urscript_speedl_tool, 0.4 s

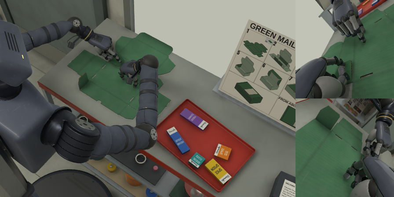R -76 1353 1009, 0 100 1, -77 0 63, 32, tips 14 14 124, 15 80 125, 6 43 75, -10 40 66, -22 39 59. L -176 1370 1156, 27 96 -9, -92 28 29, 0, tips 33 -78 95, 29 -112 120, 5 -40 64, -10 -38 59, -22 -37 54. Base. Camera 1370, 0 83 56, 100 -1 0

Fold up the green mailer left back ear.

speedl(in_tool([0.000, 0.000, 0.000, 0.00, 0.00, 0.00]), a=5) # right
rq_move(145) # right
set_thumb([0.003, -0.003, 0.000]) # right
set_index([0.000, 0.000, 0.000]) # right
set_middle([0.000, 0.000, 0.000]) # right
set_ring([0.000, 0.000, 0.000]) # right
set_little([0.000, 0.000, 0.000]) # right
speedl(in_tool([-0.035, 0.064, -0.114, -0.09, 0.00, 0.00]), a=5) # left
rq_move(255) # left
set_thumb([0.000, 0.000, 0.000]) # left
set_index([-0.002, 0.012, 0.004]) # left
set_middle([0.000, 0.000, 0.000]) # left
set_ring([0.000, 0.000, 0.000]) # left
set_little([0.000, 0.000, 0.000]) # left
set_base([0.000, 0.000, 0.000])
